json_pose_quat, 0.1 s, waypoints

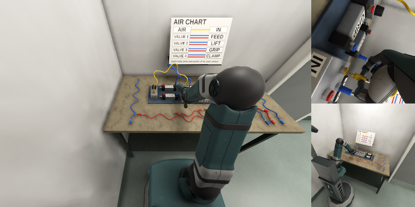R 643 -62 947, 65 -62 -44, 69 73 0, 1, tips 17 35 106, 21 57 107, 6 46 62. Base. Head 0 49. Camera 18 172 1473, 66 0 -75, -1 -100 0
{"arm": {"position": [0.643, -0.062, 0.947], "rotation": [0.491, 0.315, 0.788, -0.194], "gripper": 0.001, "thumb": [0.017, 0.035, 0.106], "index": [0.021, 0.057, 0.107], "middle": [0.006, 0.046, 0.062]}, "base": [0.000, 0.000, 0.000], "head": [-0.007, 0.849]}

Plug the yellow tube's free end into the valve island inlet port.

{"arm": {"position": [0.642, -0.062, 0.938], "rotation": [0.489, 0.314, 0.789, -0.197], "gripper": 0.000, "thumb": [0.019, 0.044, 0.102], "index": [0.021, 0.047, 0.101], "middle": [0.006, 0.046, 0.063]}, "base": [0.000, 0.000, -0.001], "head": [-0.020, 0.853]}
